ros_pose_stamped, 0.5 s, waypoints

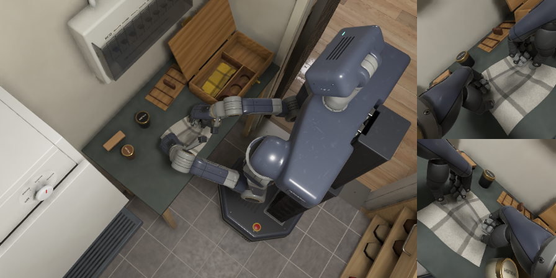R 406 109 866, 1 13 -99, 97 25 4, 12, tips 15 34 125, 21 60 125, 4 60 125, -12 58 122, -28 60 109. L 416 236 866, 0 -16 -99, -97 25 -4, 24, tips 15 -23 124, 21 -63 125, 4 -61 125, -13 -61 122, -28 -62 110. Base. Camera 66 541 2120, 20 -30 -93, -79 -61 3
right_pose: {position: {x: 0.4057, y: 0.1091, z: 0.8663}, orientation: {x: -0.608, y: -0.791, z: -0.053, w: 0.036}}
right_gripper: {position: 0.0115}
right_thumb: {thumb_x: 0.0152, thumb_y: 0.0335, thumb_z: 0.1250}
right_index: {index_x: 0.0212, index_y: 0.0604, index_z: 0.1255}
right_middle: {middle_x: 0.0039, middle_y: 0.0597, middle_z: 0.1255}
right_ring: {ring_x: -0.0123, ring_y: 0.0580, ring_z: 0.1217}
right_little: {little_x: -0.0275, little_y: 0.0596, little_z: 0.1093}
left_pose: {position: {x: 0.4158, y: 0.2363, z: 0.8663}, orientation: {x: 0.610, y: -0.788, z: 0.063, w: 0.048}}
left_gripper: {position: 0.0240}
left_thumb: {thumb_x: 0.0150, thumb_y: -0.0227, thumb_z: 0.1244}
left_index: {index_x: 0.0206, index_y: -0.0627, index_z: 0.1253}
left_middle: {middle_x: 0.0043, middle_y: -0.0607, middle_z: 0.1255}
left_ring: {ring_x: -0.0125, ring_y: -0.0609, ring_z: 0.1215}
left_little: {little_x: -0.0277, little_y: -0.0624, little_z: 0.1096}
base: {forward: 0.0000, left: 0.0000, turn_left: 0.000}

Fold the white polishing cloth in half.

right_pose: {position: {x: 0.4064, y: 0.1092, z: 0.8651}, orientation: {x: -0.608, y: -0.791, z: -0.052, w: 0.037}}
right_gripper: {position: 0.0000}
right_thumb: {thumb_x: 0.0153, thumb_y: 0.0438, thumb_z: 0.1246}
right_index: {index_x: 0.0214, index_y: 0.0502, index_z: 0.1252}
right_middle: {middle_x: 0.0038, middle_y: 0.0498, middle_z: 0.1252}
right_ring: {ring_x: -0.0123, ring_y: 0.0483, ring_z: 0.1219}
right_little: {little_x: -0.0277, little_y: 0.0498, little_z: 0.1094}
left_pose: {position: {x: 0.4167, y: 0.2358, z: 0.8654}, orientation: {x: 0.610, y: -0.788, z: 0.065, w: 0.048}}
left_gripper: {position: 0.0138}
left_thumb: {thumb_x: 0.0150, thumb_y: -0.0244, thumb_z: 0.1243}
left_index: {index_x: 0.0206, index_y: -0.0531, index_z: 0.1254}
left_middle: {middle_x: 0.0043, middle_y: -0.0509, middle_z: 0.1255}
left_ring: {ring_x: -0.0125, ring_y: -0.0511, ring_z: 0.1216}
left_little: {little_x: -0.0279, little_y: -0.0506, little_z: 0.1092}
base: {forward: -0.0001, left: 0.0002, turn_left: 0.000}
